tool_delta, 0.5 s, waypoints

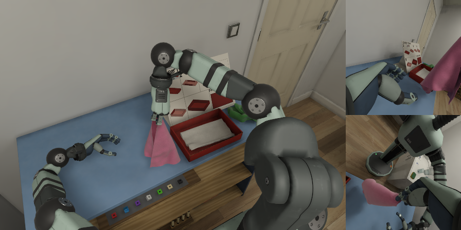R -41 531 531, -21 93 31, 9 34 -94, 0, tips 8 46 101, 17 36 103, 4 59 105, -11 46 102. L -221 717 540, 91 42 -2, -5 6 -100, 49, tips 13 -8 104, 17 -70 105, 3 -70 105, -11 -70 102. Base. Camera 911, 0 71 71, 100 0 0

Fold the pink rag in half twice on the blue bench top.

R500501499500499496500t505501500i500500500m500500500r500500500 L500500501500500500499t500500500i500500500m500499500r500500500 B500500500
